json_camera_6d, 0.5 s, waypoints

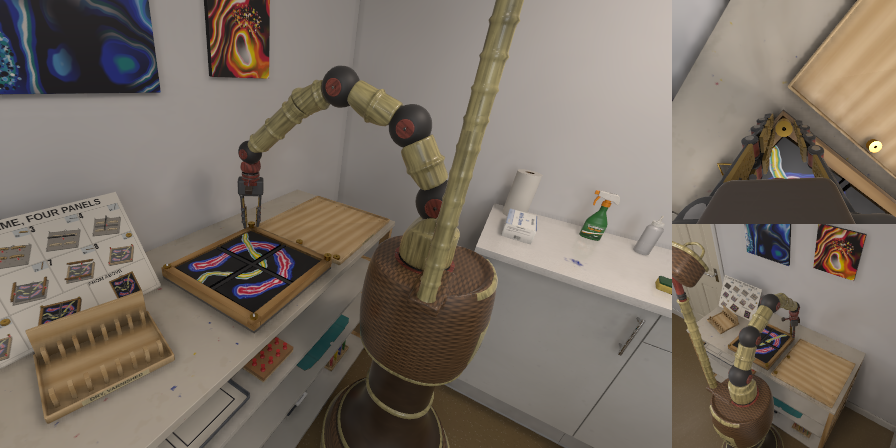R -334 -10 1258, -11 88 46, 98 1 22, 33. Base. Camera 1515, 10 -89 -45
{"arm": {"position": [-0.334, -0.010, 1.258], "rotation": [-0.189, -0.468, 0.864, 0.976, 0.006, 0.216], "gripper": 0.033}, "base": [0.000, 0.000, 0.000]}

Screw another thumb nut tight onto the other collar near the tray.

{"arm": {"position": [-0.334, -0.010, 1.258], "rotation": [-0.980, -0.172, 0.099, 0.165, -0.426, 0.890], "gripper": 0.033}, "base": [0.000, 0.000, 0.000]}
